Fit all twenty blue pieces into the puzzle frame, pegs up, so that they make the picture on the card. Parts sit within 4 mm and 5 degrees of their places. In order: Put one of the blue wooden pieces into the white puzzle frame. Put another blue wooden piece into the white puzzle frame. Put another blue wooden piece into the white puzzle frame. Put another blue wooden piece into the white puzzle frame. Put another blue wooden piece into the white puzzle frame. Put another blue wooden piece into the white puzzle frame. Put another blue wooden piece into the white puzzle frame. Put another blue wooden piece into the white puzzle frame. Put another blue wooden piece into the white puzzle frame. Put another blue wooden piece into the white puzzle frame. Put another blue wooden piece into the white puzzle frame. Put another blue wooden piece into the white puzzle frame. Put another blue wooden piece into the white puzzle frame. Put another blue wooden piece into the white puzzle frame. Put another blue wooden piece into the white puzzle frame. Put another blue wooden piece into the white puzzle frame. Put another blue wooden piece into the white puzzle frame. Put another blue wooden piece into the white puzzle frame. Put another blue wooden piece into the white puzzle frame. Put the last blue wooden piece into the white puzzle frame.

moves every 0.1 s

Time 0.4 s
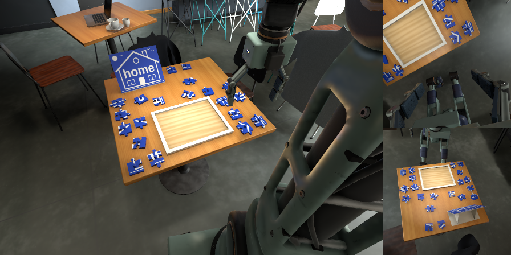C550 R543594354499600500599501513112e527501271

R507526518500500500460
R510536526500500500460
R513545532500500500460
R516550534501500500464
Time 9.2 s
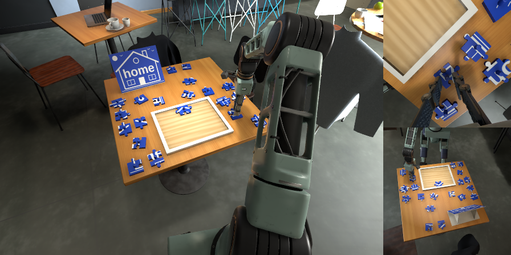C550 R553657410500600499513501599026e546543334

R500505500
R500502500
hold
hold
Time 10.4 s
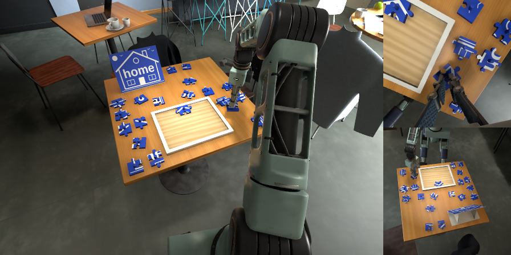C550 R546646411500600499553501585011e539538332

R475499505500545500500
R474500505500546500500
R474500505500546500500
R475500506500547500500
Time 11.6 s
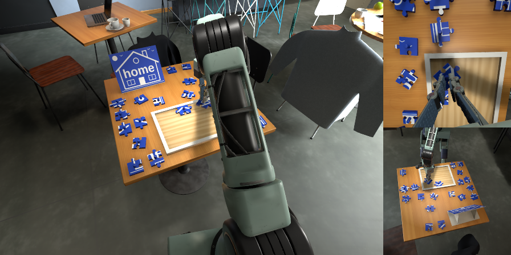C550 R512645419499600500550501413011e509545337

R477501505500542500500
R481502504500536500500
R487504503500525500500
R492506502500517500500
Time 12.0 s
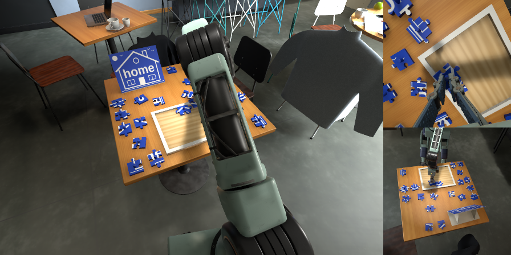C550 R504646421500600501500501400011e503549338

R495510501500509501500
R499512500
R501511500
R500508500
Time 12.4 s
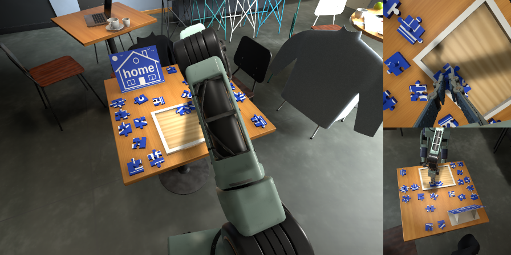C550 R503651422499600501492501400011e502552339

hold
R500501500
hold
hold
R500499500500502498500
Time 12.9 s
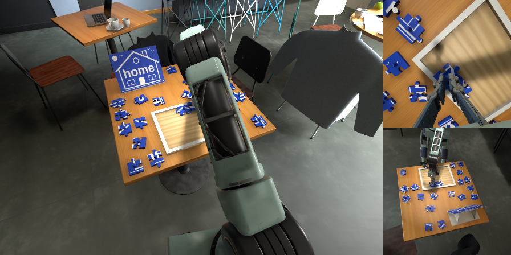C550 R503652422499600501492501400011e502552339

R500498500500503497500
R499503500
R500508500
R499508500
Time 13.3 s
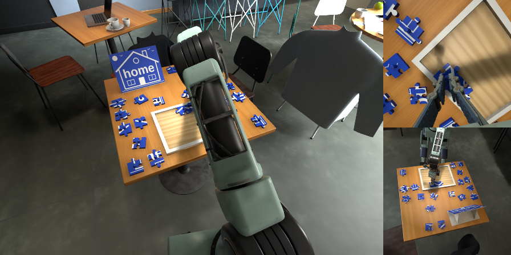C550 R503653422502600501489501401011e500553339

R499506499500499500520
R500507499
R500509500500500500500
R500507500
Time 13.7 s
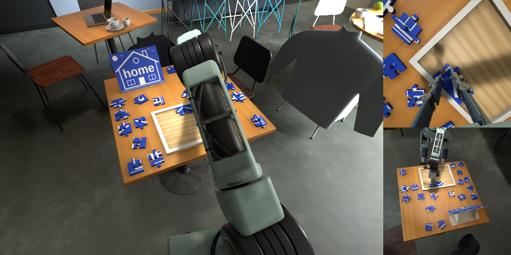C550 R503656421502600501490501401031e500555340

hold
hold
R500493500
R501485499500499500509
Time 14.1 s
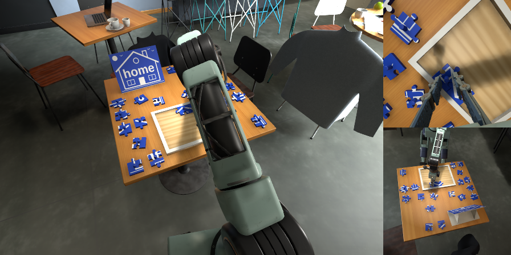C550 R503656421502600500490501401031e500554339

R505477498500497500500
R511476496500493500500
R523482494500485500500
R535491491500476500500
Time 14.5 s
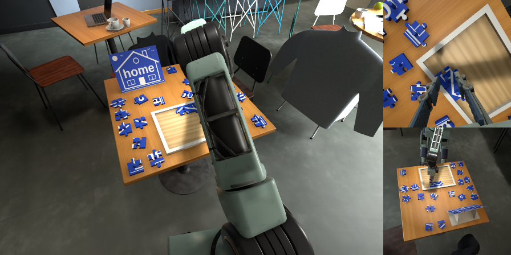C550 R508647420502600501502501400040e503547337

R548497487499468500500
R554499484499462501500
R557500484499460501500e533484495
R559500484500459500500
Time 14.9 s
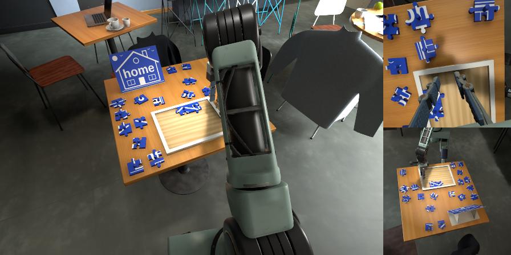C550 R530646413500600501553501415040e516539334

R559500484500459500500
R559499484499459500500
R561499484499459500500
R559500483499460500500
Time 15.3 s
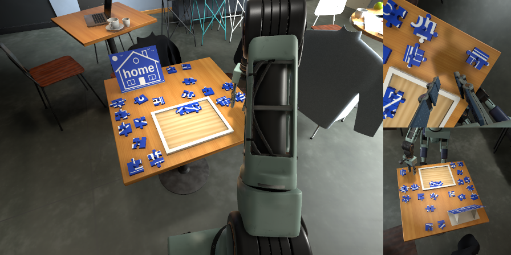C550 R556646405499600501592501461040e533535331

R553501484500464500500
R543502487500470500500
R532504490500478499500
R522506493499485499500
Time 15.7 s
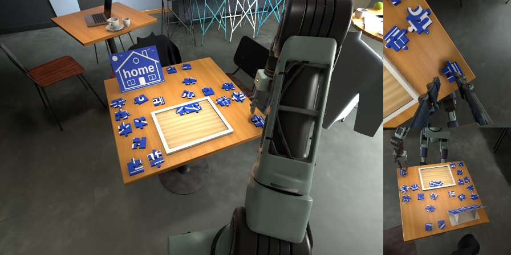C550 R575647399499600500600501505040e546534328

R511504496499492500500
hold
R500500500
hold
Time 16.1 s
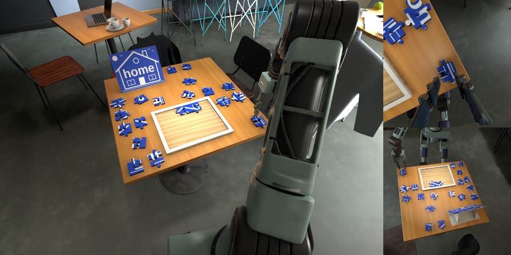C550 R578648398499600499599501513040e548535328

R500502500500500499496
R500511500
R500521500500500500493
R500525501
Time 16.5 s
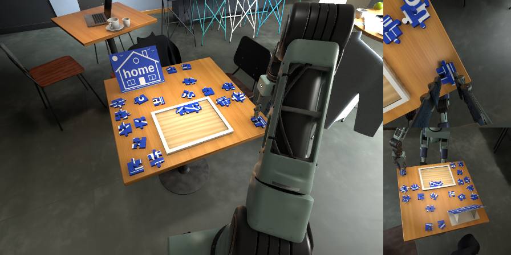C550 R578653398500600499599501513032e548537329

R500522500501500500468
R500514501
R501506500
hold
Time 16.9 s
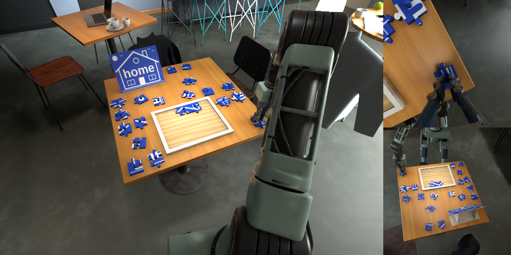C550 R578659398499600500599500513012e549540331

hold
R500492499
R499484499500501500500
R496476499500504500500
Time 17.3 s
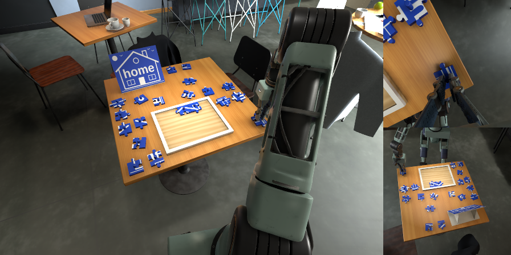C550 R578656398500600500599500512011e549538330

R490474497499508500500
R479478494499515500500
R467484492500523500500
R455491488500532500500
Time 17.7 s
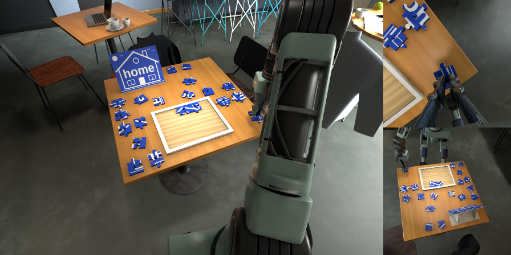C550 R569647396499600500599501490011e541531326

R447496485500538500500
R443500484499540500500
R443501484499540501500
R443501484499541501500
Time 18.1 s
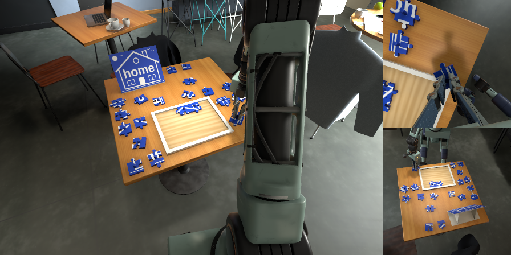C550 R545646390500600501578501437011e525524321

R445500484499540500500
R450502486500536500500
R459503489500530500500
R470505491499522501500
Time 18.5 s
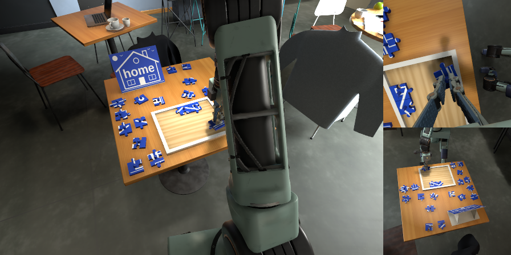C550 R524647384500600501534501406011e511522317

R479507494499515501500
R489511497500508500500
R496513499
R500512500
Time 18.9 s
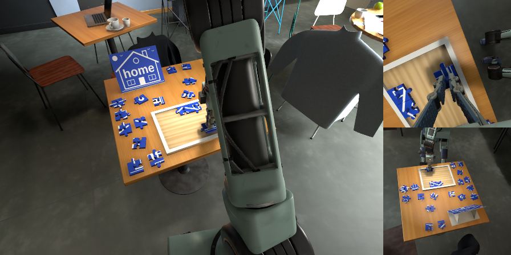C550 R518651383500600500521500402011e507523318

R501508500
R500504500
hold
hold
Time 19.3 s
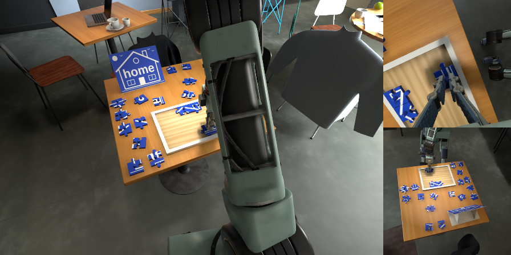C550 R518653383500600500521500402011e507524319

hold
R501500500
R501502500
R501506499
R500508499
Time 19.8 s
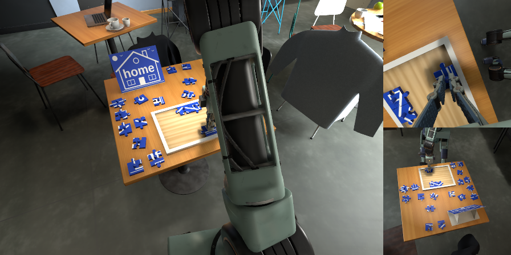C550 R518655382500600500521500402011e507525319

R500507499
R500504500500500500520
R500503500
hold
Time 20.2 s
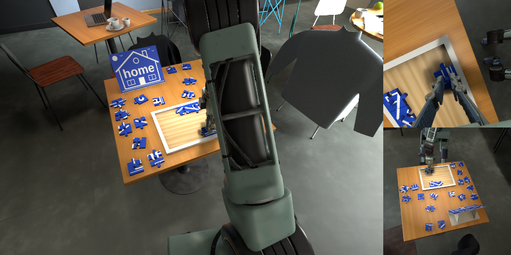C550 R518657382500600500521500402024e507526320

hold
hold
hold
hold
R500493500
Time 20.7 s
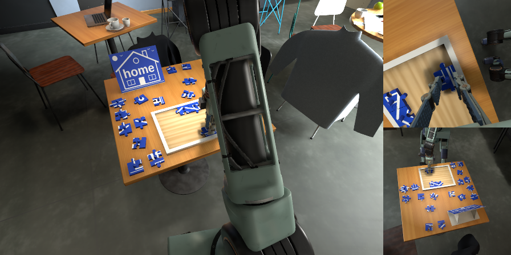C550 R518656382500600500521500402031e507526320

R500484500500500500509
R496477498500499500500
R490475495500497500500
R480481488500495500500
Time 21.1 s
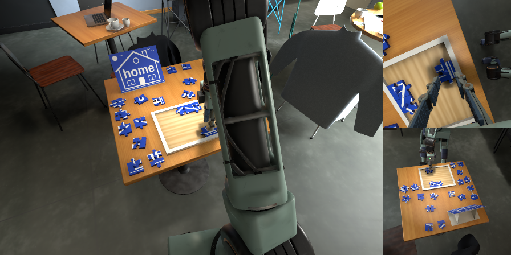C550 R515647381500600501524501403040e507521315

R471490481500492500500
R461496475500489500500
R456499472500488500500
R453500471499487500500
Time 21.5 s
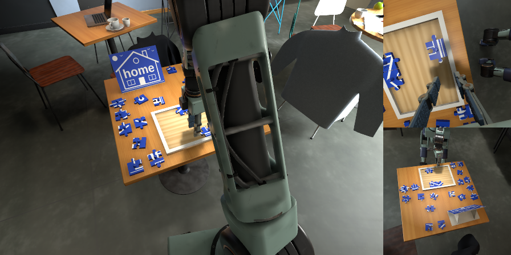C550 R498645370500600501539501408040e502516306

R451500471499486500500
R450500472500486500500
R451501472500487500500
R449501471499487501500
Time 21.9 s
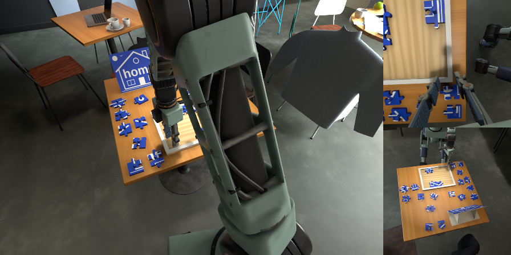C550 R476645358500600501557501418040e496514299

R448500471499487501500
R447500470500487500500
R448501470500487500500
R456501474500488501500
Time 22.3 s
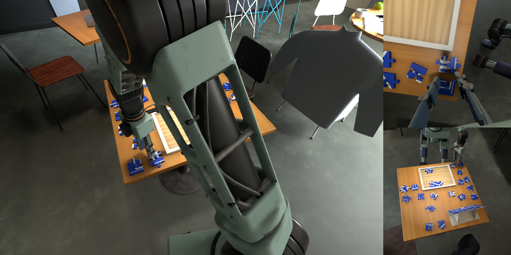C550 R454646346500600501572500431040e489515294

R465501480500490501500
R474503486500492501500
R482506489499495500500
R492504494
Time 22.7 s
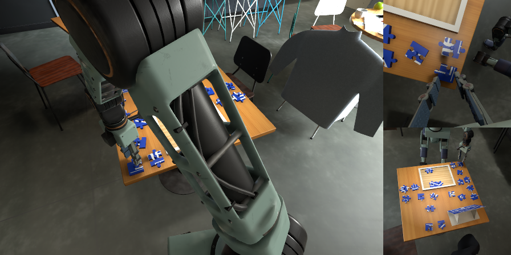C550 R443647340500600500579500439040e484516292

hold
R501500501500500501500
hold
R500500500
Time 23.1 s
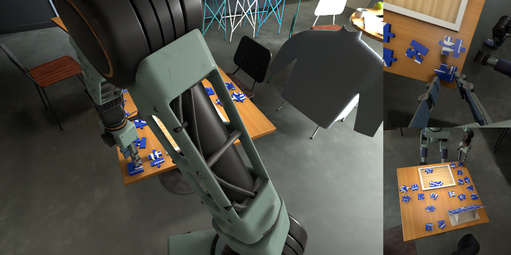C550 R443647340499600500579501438040e484517292

R499502500500500500496
R500512499
R500523499500500500492
R500526499
